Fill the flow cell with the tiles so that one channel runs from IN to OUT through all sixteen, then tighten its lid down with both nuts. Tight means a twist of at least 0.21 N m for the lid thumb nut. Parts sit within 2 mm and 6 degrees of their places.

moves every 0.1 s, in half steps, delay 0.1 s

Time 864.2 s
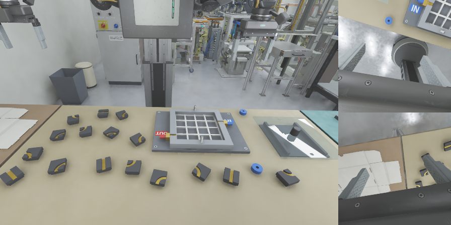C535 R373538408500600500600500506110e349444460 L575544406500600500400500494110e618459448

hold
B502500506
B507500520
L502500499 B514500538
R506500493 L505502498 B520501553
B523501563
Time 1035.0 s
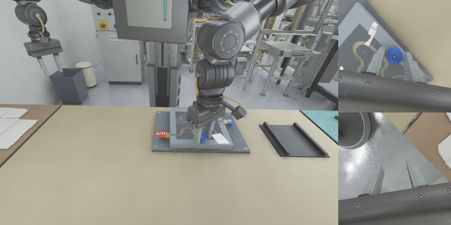C535 R377568423500600500442500419045e336472459 L529590348500600500421500438038e574487372

L501502502500392500500
L501502502500380500500
L502500499500376500500e510518502
L500500500500374500500
L500498500500374500500
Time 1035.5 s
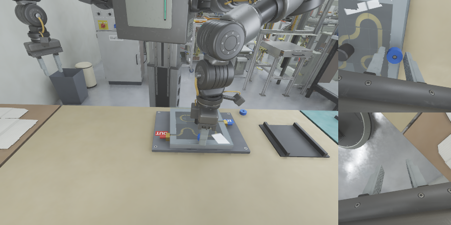C535 R377568423500600500442500419045e336473459 L529590348500600500520500402038e577492372

L500498500500374500500e507514501
L501500502500374500500
L500500500500374500500
L500502500500376500500
L500500500500374500500e504514500
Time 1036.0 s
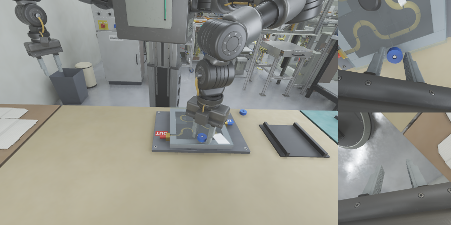C535 R377568423500600500442500419045e336472459 L529590348500600500594500465038e579497373

L501500502499376498500e499504498
L500500500499376498500e497496497
L498500501500376500500
Re498500501 L497498499500374500500e500498500
L500500500500374500500e499496498
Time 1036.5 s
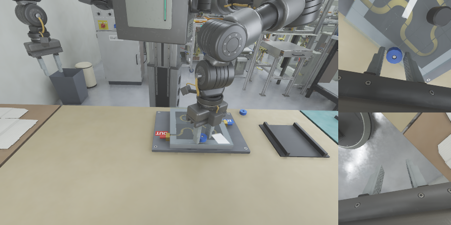C535 R377568423500600500442500419045e336473459 L529590348500600500564500577038e579497373

L502500499500374500500
L501500502500376500500e502500499
L500500500500374500500e499496498
L500500500500374500500
Re498502501 L500500500500376500500e500502500
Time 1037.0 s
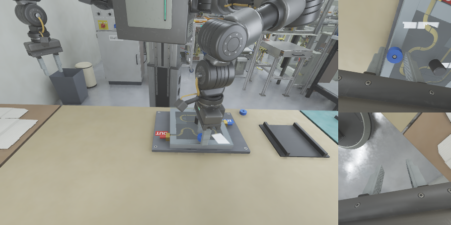C535 R377568423500600500442500419045e336473459 L529590348500600500470500595038e579498373

L500498500500388500500e499492498
L500500500500406500500
L500500500500424500500
L501500502500442500479
L501500502500468500500
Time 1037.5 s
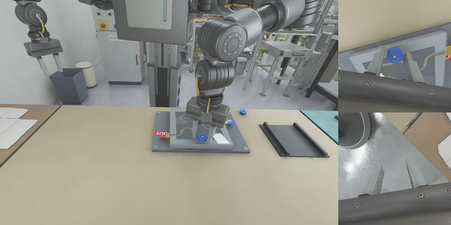C535 R377568423500600500442500419045e336473459 L529590348500600500408500539038e579498373

L500500500500488500500
hold
hold
hold
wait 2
L500500500500540500500e497490497
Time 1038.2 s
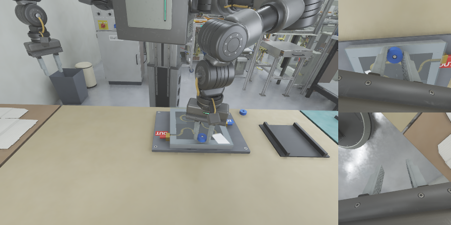C535 R377568423500600500442500419045e336473459 L529590348500600500404500529029e579499373

L500500500500582500500
L500500500500610500500
L500500500500620500500e497482497
L500500500500624500500
L500500500500624500500
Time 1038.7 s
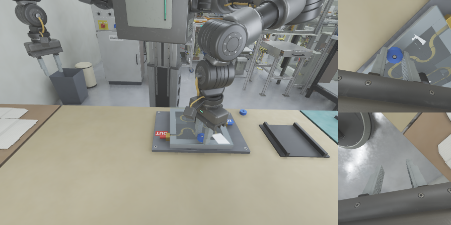C535 R377568423500600500442500419045e336473459 L529590348500600500477500597029e578495373

L500500500500624500500e490480498
L500500500500626500500
L500500500500626500500
L500500500500626500500e490478498
L500500500500624500500
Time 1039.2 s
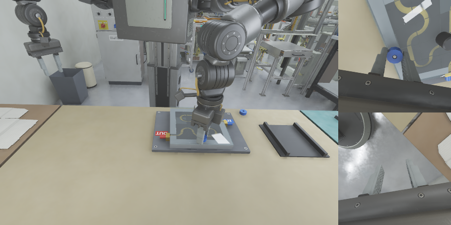C535 R377568423500600500442500419045e336473459 L529590348500600500577500564029e576490372

L500500500500626500500
L501500502500626500500e496494500
L501500502500622500500
L501500502500604500500
L501500502500588500500e500502500
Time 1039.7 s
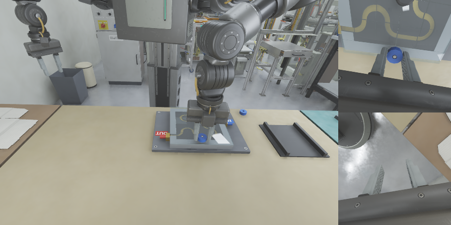C535 R377568422500600500442500419045e336473459 L529590348500600500594500467029e574487372

L501500502500576500500e504508500
L501500502500574500500
L501500502500572500500
L501500502500570500500
L501500502500560500500e500504500
